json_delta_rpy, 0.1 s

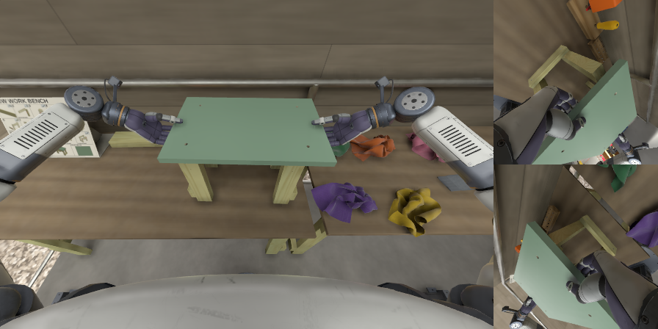R 537 -211 356, 2 100 0, 26 -1 -97, 10, tips 21 40 123, 21 67 126, 4 63 127, -12 68 122, -27 70 110. L 546 211 353, -1 -100 1, -26 1 97, 10, tips 22 -38 122, 24 -66 125, 4 -61 126, -13 -68 121, -27 -70 109. Base. Head 0 52. Camera 128 0 687, 61 0 -79, 0 -100 0

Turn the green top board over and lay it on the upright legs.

{"right": {"position": {"x": 3.0, "y": 3.5, "z": -5.5}, "grip": 0.00}, "left": {"position": {"x": 5.1, "y": 4.6, "z": -5.7}, "rotation": {"roll": 0.4, "pitch": -0.1, "yaw": 0.1}, "grip": 0.00}}
